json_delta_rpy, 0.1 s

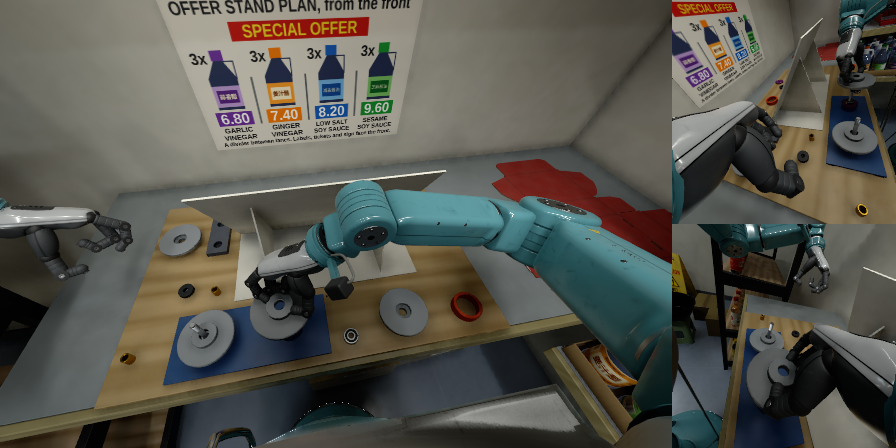R 304 52 128, -34 19 -92, 49 87 0, 24, tips 17 20 106, 16 73 108, 6 45 63. L 419 340 164, -36 -30 -88, -64 77 0, 26, tips 16 -18 107, 17 -76 107, 6 -44 74. Base. Camera 130 -13 526, 65 -11 -75, -16 -99 0

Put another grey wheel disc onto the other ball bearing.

{"right": {"grip": 0.10}, "left": {"grip": 0.27}}
